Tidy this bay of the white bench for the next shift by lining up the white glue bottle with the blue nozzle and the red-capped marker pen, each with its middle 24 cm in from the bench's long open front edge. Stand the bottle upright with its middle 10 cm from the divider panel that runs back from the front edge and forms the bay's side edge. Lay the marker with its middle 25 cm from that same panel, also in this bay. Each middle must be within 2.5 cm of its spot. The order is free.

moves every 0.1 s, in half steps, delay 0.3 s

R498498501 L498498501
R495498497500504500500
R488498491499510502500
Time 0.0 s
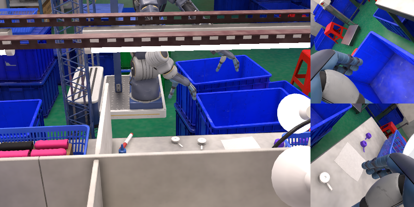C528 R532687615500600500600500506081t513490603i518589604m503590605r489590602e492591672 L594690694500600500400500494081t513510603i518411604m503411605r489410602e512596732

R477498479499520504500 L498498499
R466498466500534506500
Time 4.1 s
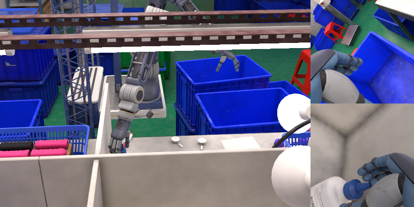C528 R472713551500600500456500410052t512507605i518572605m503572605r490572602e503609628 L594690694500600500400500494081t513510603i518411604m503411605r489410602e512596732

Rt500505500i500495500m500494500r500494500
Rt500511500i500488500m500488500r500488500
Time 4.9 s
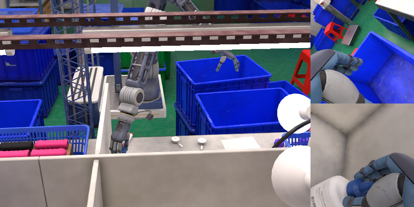C528 R472715551500600500456500410028t512518605i518559606m503558606r490559602e503610628 L594690694500600500400500494081t513510603i518411604m503411605r489410602e512596732

R498498501t502519494i499490496m500495497
R498494501
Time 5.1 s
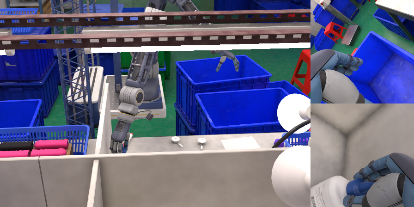C528 R472715551500600500456500410025t512519605i518557606m503556606r490555602e503610628 L594690694500600500400500494081t513510603i518411604m503411605r489410602e512596732

R498488501t502518495i499488497m500493498r500498500
R499478502
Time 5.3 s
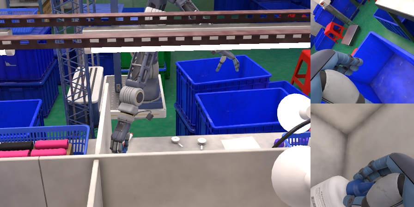C528 R472715551500600500456500410024t513520605i518556606m503556606r490552602e503610628 L594690694500600500400500494081t513510603i518411604m503411605r489410602e512596732

R497470503t501518495m501493498
R498474501
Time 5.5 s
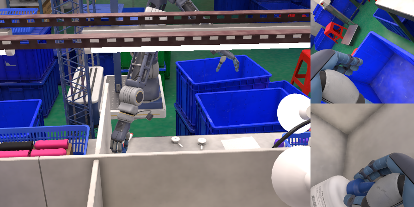C528 R472715551500600500456500410023t513521604i517556605m503556605r490551602e503610628 L594690694500600500400500494081t513510603i518411604m503411605r489410602e512596732

R498484501
R498490499
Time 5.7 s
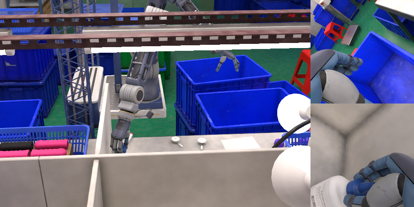C528 R473713551500600500456500410023t513521604i517556605m503556605r490550602e503609629 L594690694500600500400500494081t513510603i518411604m503411605r489410602e512596732

hold
hold
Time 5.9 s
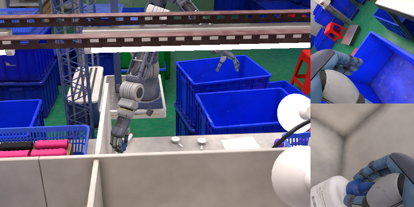C528 R473710551500600500456500410023t513521604i517556606m503556605r490549602e504608630 L594690694500600500400500494081t513510603i518411604m503411605r489410602e512596732

R498498501
R497498503
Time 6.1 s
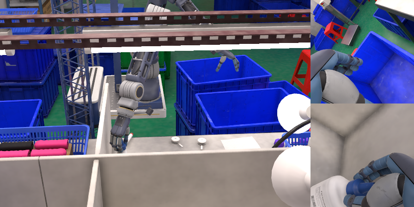C528 R472709551500600500456500410023t513521604i517556606m503556605r490549602e505608631 L594690694500600500400500494081t513510603i518411604m503411605r489410602e512596732

R501498511
R505498520
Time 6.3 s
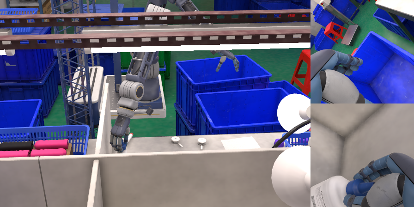C528 R472709551500600500456500410023t513521604i517556606m503556605r490549602e505608631 L594690694500600500400500494081t513510603i518411604m503411605r489410602e512596732

R515498537
R521500553
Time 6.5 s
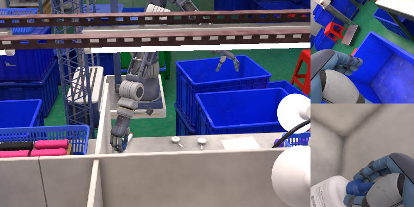C528 R472709552500600500456500410023t513521604i517556606m503556605r490549602e505608631 L594690694500600500400500494081t513510603i518411604m503411605r489410602e512596732

R524502564
R524506566
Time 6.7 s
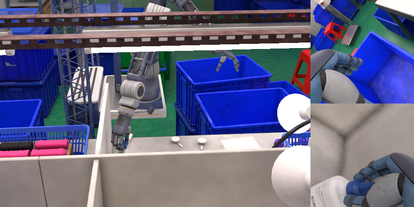C528 R473709553500600500456500410023t513521604i517556606m503556605r490549602e505607632 L594690694500600500400500494081t513510603i518411604m503411605r489410602e512596732

R521512553
R513518537t501514496i500491497m500495498
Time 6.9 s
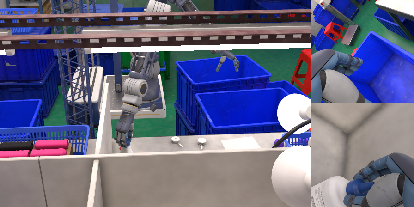C528 R476710559500600500456500410023t513521604i517556606m503556606r490549602e506605636 L594690694500600500400500494081t513510603i518411604m503411605r489410602e512596732

R507520521t500505499i500497499m500498499
R502516507t500499500i500501500m500501500r500501500
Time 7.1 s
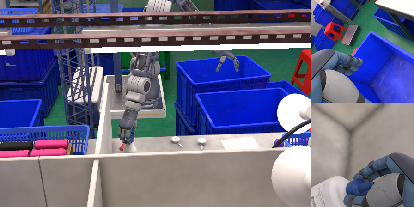C528 R479710566500600500456500410023t513521604i517556606m503556606r490549602e506602640 L594690694500600500400500494081t513510603i518411604m503411605r489410602e512596732

R499508502t500497500i500503500m500503500r500504500
R498502501t500495500i500505500m500505500r500506500
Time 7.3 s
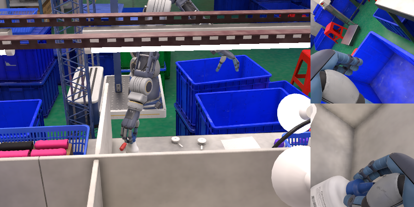C528 R480713570500600500456500410023t512521604i518556605m503556605r490549602e506602641 L594690694500600500400500494081t513510603i518411604m503411605r489410602e512596732

Rt500486500i500515500m500514500r500518500
Rt500489500m500512500
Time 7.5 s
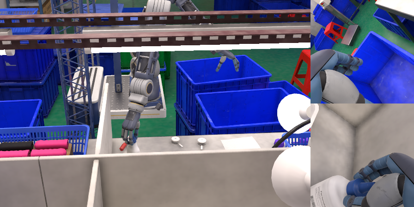C528 R481715571500600500456500410026t512519604i518557606m503557606r490550602e506602640 L594690694500600500400500494081t513510603i518411604m503411605r489410602e512596732

Rt500494500i500507500
Rr500506499
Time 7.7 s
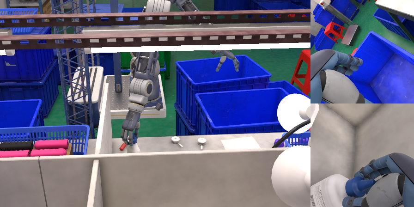C528 R481715571500600500456500410032t512516604i518561606m503561606r490555602e506602640 L594690694500600500400500494081t513510603i518411604m503411605r489410602e512596732

hold
R497490503500504500500r500502500
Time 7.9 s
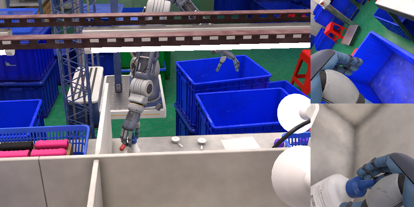C528 R481715571500600500456500410050t512508605i518571606m503570606r489567603e506602640 L594690694500600500400500494081t513510603i518411604m503411605r489410602e512596732

R496480507500508500500t500506500i500496500m500495500r500495500
R493470517500516500500t500505500
